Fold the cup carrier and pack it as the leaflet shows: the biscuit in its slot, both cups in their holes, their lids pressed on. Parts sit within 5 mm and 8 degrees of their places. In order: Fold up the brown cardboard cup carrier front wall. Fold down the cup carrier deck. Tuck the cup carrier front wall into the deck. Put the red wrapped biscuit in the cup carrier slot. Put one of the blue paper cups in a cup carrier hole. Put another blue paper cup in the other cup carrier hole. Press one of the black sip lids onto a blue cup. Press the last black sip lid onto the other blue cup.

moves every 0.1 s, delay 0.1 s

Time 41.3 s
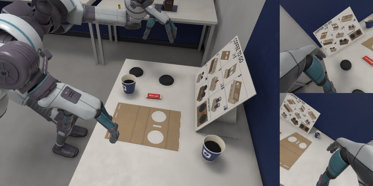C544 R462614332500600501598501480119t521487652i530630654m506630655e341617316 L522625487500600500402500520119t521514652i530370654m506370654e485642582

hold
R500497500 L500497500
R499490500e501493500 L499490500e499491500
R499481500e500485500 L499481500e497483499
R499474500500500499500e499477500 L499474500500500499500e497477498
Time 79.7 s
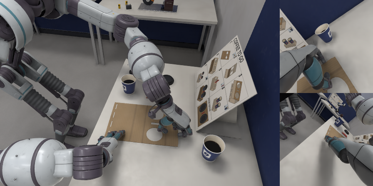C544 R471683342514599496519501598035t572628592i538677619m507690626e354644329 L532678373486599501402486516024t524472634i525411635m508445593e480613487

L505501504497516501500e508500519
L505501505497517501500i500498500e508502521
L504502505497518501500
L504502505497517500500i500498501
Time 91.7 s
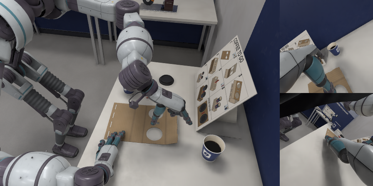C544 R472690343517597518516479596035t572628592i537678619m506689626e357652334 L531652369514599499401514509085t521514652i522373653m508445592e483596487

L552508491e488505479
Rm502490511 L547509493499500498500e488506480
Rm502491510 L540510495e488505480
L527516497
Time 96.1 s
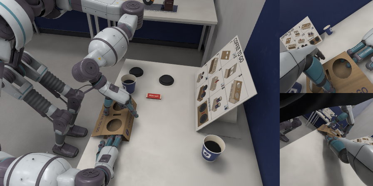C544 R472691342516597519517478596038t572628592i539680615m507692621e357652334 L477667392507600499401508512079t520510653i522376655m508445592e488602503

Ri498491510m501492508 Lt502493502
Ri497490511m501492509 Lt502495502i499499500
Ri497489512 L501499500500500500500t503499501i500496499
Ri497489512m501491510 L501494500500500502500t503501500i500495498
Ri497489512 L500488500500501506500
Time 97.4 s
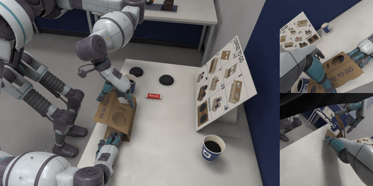C544 R472690343517597519516479596034t572628592i537676621m505688628e357652334 L472648393482598502403482514086t522514652i521370653m508445592e490597506

Ri499492508m502495505
Ri499493508
Rm502496505
Ri499493508m502496504
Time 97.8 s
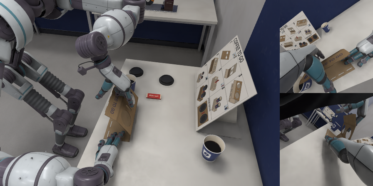C544 R472690343517597519516479596034t572628592i537677620m506688627e357653334 L472647393480598502403480514086t522514652i521370653m508445592e490596505

Ri499493507 Lt500504499i501495498m500499506
Ri499494507m502496504 Lt499514494i503484492m498484529
Lt498522487i506477485m497443546
Ri499493507 Lt500525482i507478484m497412535
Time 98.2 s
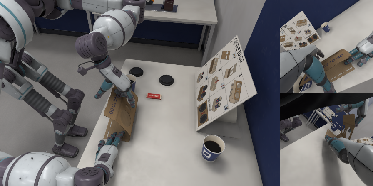C544 R472690343517597518516479596035t572628592i537677620m506689626e357652334 L472647393480598502403480514103t521522648i523361648m507438612e490596505

Ri499491509 Lt501518485i505485486m499419511
Rm503496504 Lt500509491i503491491
Ri500493507 Lt498503496i501496495m501478493
Lt500501498m501489495
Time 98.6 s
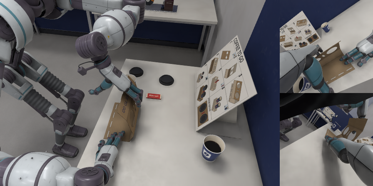C544 R472690343517597518516479596035t572628592i537677620m506689626e357652334 L472647393480598502403480514119t521544632i530341632m505349636e490596505

hold
Lm500497498
L501499499
L505497499500500501500
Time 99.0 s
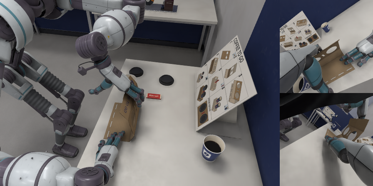C544 R472690343517597518516479596035t572628592i538677619m507689626e357652334 L472647393480598502403480514119t521544630i530340630m506340632e490596505

Rm502497504 L510493498
L520487496500500502500
Rm501497504 L528482495501500503500
L538481494501500505500e501488502
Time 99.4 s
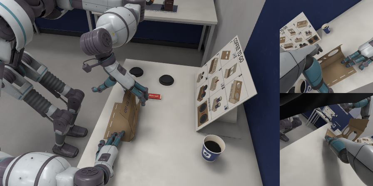C544 R472690343517597518516479596035t572628592i538677619m507690626e357652334 L477642392478597503404478514119t521544630i530340630m506340632e490595506

Rm501496504 L544483494500500505500e501489501
L548488494500500505500e500492500
L547493493500500504500e499495496
L543495494500500503500e498495494
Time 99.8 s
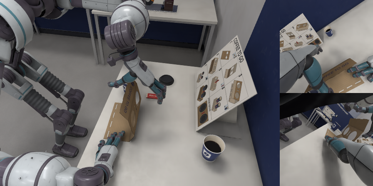C544 R472690343517597518516479596035t572628592i538677619m506689626e357652334 L492636390471596504405471514119t521544630i530340630m506340632e490591506

L536498496500500503500e499496495
L526498497e499492496
Ri499492508 L516500498e500492498
hold
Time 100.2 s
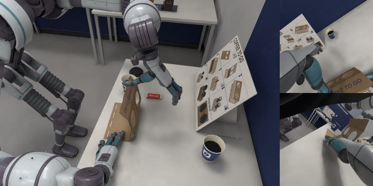C544 R472690343517597518516479596035t572628592i537677619m506690626e357652334 L508634388466594505407466514119t521544630i530340630m506340631e489589504

L501502499500499500500
Ri500492509
L501501499500500500500
hold
hold
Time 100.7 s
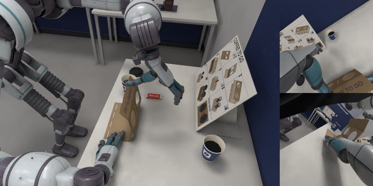C544 R472690343517597518516479596035t572628592i537677619m506689626e357652334 L509634388467594504407466513119t521544630i530340630m506340631e489587503

Li500500501
Lt500497504i498505506m500513505
Lt501488512i495517516m500556507
Lt500478517i493523518m501591484
Lt500475516i494522514m502585464
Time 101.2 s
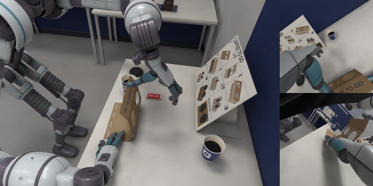C544 R472690343517597518516479596035t572628592i537677619m506689626e357652334 L509634388467594504407466513119t522537638i526349641m506377640e489587503

Lt503482510i497517508m503547460
Lt503490505
Lt499496502
Rm501497504 Lm500502494
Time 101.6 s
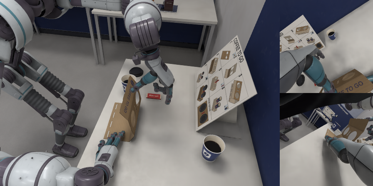C544 R472690343517597518516479596035t572628592i537677619m506689626e357652334 L509634388467594504407466513088t524515651i522370652m509444598e489587503

hold
Ri500492508 L498502500
L494504501
L486508502
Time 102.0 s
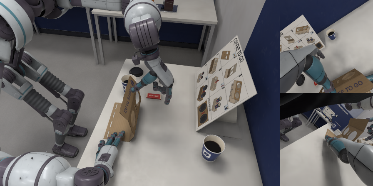C544 R472690343517597518516479596035t572628592i537677619m506690626e357652334 L508634388467594504407466513086t521514652i522371652m508445593e489587504

L477511503
L471512503e501506505
L468512503e501505505
Ri501492509 L467514503
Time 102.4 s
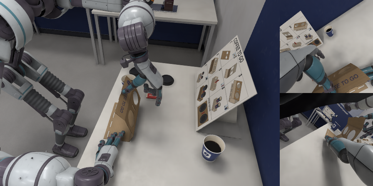C544 R472690343517597518516479596035t572628592i537677619m506690626e357652334 L500638389467594504407467513086t521514652i522371652m508445593e490590506

L468519504
Rm501497503 L471521503
L473523503
L478522502
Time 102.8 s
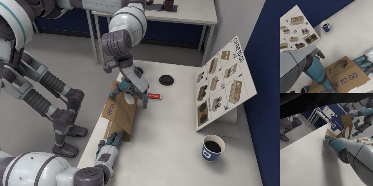C544 R472690343517597518516479596035t572628592i538677620m507690626e357652334 L485646391467594504407467513086t521514652i522371652m508445593e490594507

Ri500492508 L485516501e500506499
L492509500
L497504500
hold
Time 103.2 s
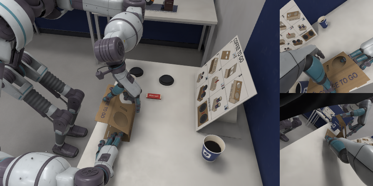C544 R472690343517597518516479596035t572628592i537677619m507690626e357653334 L479652392467594504407467513086t521514652i522371652m508445593e490598507

hold
Rm500497504
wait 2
Rm500498502
hold
Ri501492508
Rm500497503
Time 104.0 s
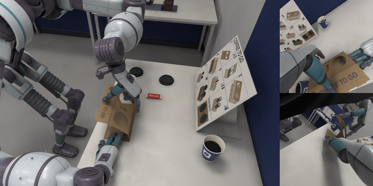C544 R472690343517597518516479596035t572628592i538677619m506690625e357652334 L479651392467594504407466513086t521514652i522371652m508445593e490598507

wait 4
Ri501492509 L498505500500500499500
L495510500
L491516501500500497500
L489520502500500496500
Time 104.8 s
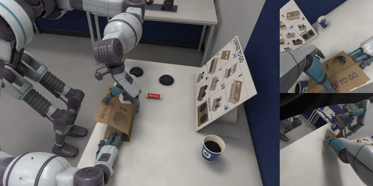C544 R472690343517597518516479596035t572628592i538677619m506690625e357652334 L478653392467594504406467513086t521514651i522371652m508445593e490599507

L490520501499500492500
L492517500498500489500
Rm500497504 L495516499498500486500t500499500
L499516499498500484500t500495502i499506502e498495493
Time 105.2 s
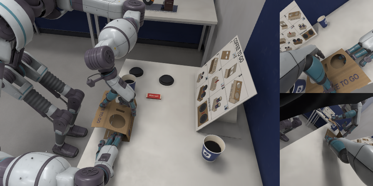C544 R472690343517597518516479596035t572628592i538677619m506690625e357652334 L474661393478597503404478514086t521514651i522371652m508445593e489602507

L504513499498500484500t500495502i499507503e498493493
L507510499498500485500t500497501i500505502e499494494
Rm500498503 L507508499498500489500t500498500
L506505499499500493500t500495500
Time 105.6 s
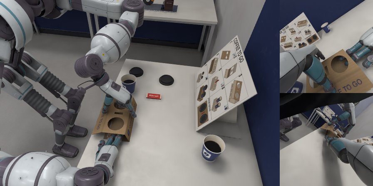C544 R472690343517597518516479596035t572628592i538677619m506690626e357652334 L476666392500600500401500514080t521511653i521376655m508445593e489600504

Rm501497503 Lt500493501
Rm500493506 L502501499t500493501
Rm500494505
Ri501492508m500497502
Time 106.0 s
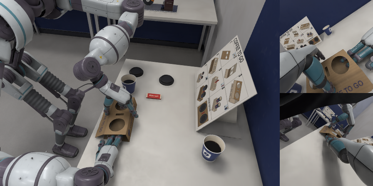C544 R472690343517597518516479596035t572628592i538677620m506690626e357652334 L477667392506600499401506514076t521508653i522377655m508445593e489600503

Rm501498502
Rm501497503 L501500499t500499501i500499500
Rm501498503 L503496499500500501500t501502501i500496499
L505490499501500502500t501505500i500494498
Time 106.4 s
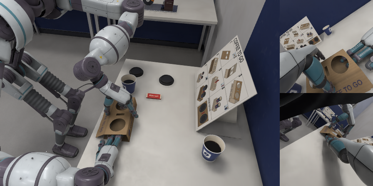C544 R472690343517597518516479596035t572628592i538677619m506689625e357652334 L477667392506600499401506514075t521506653i522377655m508445593e489600503

Rm501496504 L508483499501500504500t501506498i500494498
Rm501497504 L509479499501500505500t500505498e502488506
L508480499500500505500t500503499e502489505
L506485500500500504500t500502500e502492504
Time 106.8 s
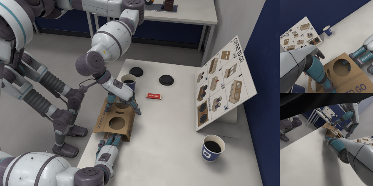C544 R472690343517597518516479596035t572628592i538677619m506689625e357652334 L480660392501600500401501514085t522514651i522371653m508445593e489597505

Ri500492508 L503494500t500501500
Rm500497503 Lt499500500
hold
Lt500499500
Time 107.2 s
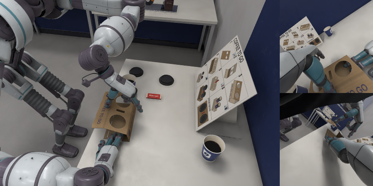C544 R472690343517597518516479596035t572628592i538677619m506690626e357652334 L481656392497600500401497514087t522515651i522371653m508445593e490595506

Ri500492509
Li500498499
Rm501497503 Lt499506498i502490496m499497511
Lt502515493i504481490m498471538
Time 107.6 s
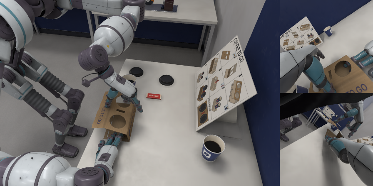C544 R472690343517597518516479596035t572628592i537677619m506690626e357652334 L481656392497600500401497514087t522515651i522370652m508445593e490595506

Lt499523486i506477485m497425545
Lt501522483i506481484m498410528
Rm501497504 Lt499515487m500430503
Lt497507492i502493492m500467493
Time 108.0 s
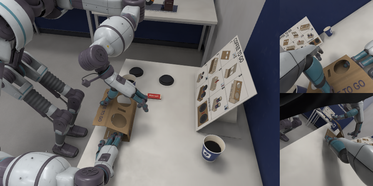C544 R472690343517597518516479596035t572628592i537677619m506690625e357652334 L481656392497600500401497514119t522540636i528345636m505365641e490595506

Lt498503496m500483492
Lt500501498
Li500501500m500497499
L499502500501500503500t501496502i500504504m500503503
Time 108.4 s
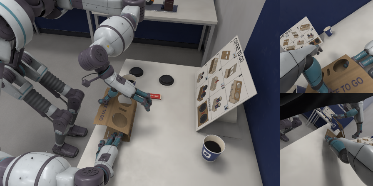C544 R472690343517597518516479596035t572628592i537677619m506690626e357652334 L481656392497600500401497514119t521544631i530340630m506341632e490595506

L497503500501500507500t501499501i500501501m501500500
L496505500502500510500t500496503i500502502m500500499
Ri501491508 L496506500502500511500i500502502m500502503
L495507499502500512500t500495505i500506505m500507507
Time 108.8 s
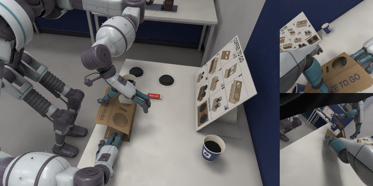C544 R472690343517597518516479596035t572628592i537677620m506690626e357652334 L479657392487599502402487514119t521542632i529343633m506342633e490597506

Rm501497503 L495505499501500512500t500495506i500508507m500510509
L495505500501500513500t500492507i500510509m500511509
Ri501492509 L495505500502500513500t500492506m500505504e499509502
L494504501502500511500t500497502i501503503m500502502e499506501
